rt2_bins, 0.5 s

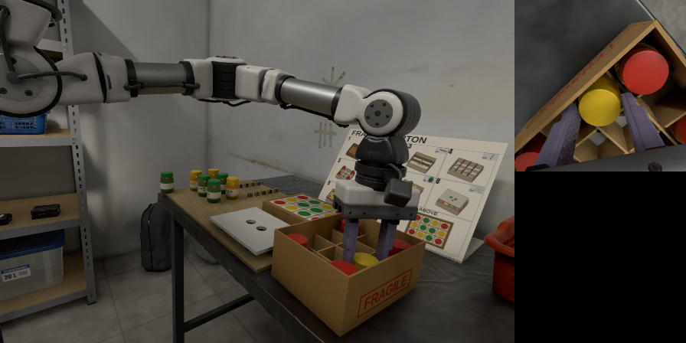R 670 -349 87, 0 0 -100, -85 53 0, 44. Base. Camera 300 -546 302, 58 79 -22, 81 -58 6

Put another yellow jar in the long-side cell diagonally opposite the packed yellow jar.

0 129 130 144 128 128 128 153 128 128 128
